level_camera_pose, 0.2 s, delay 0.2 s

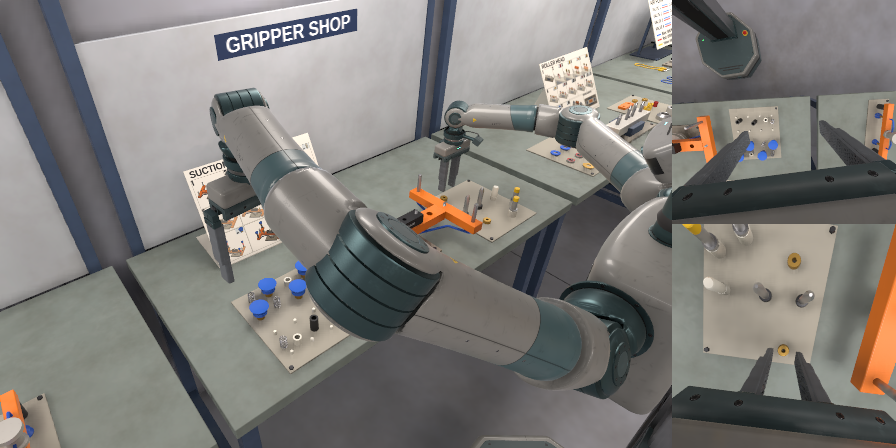R 373 823 1339, 0 100 -1, -78 0 -62, 40. L -139 511 605, 0 100 0, -73 0 -69, 128. Base. Camera 887, -1 59 81, 100 2 0
R593706585500600499422500438040 L465628401500600500427500431128 B500500500

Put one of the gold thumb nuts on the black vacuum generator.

R593714585
